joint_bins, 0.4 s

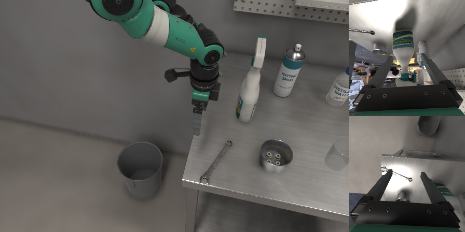R joints -31 40 15 0 -55 31, 336 3 132, 0 0 -100, 0 100 0, 80. L joints -1 -13 85 0 -26 0, 356 195 175, 72 -1 -69, 1 100 0, 80. Torso joints 604. Base. Camera 407 -519 784, -17 61 -77, 97 26 -1

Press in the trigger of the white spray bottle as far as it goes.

128 128 128 128 128 128 255 126 132 97 121 206 135 255 128 128 128 128
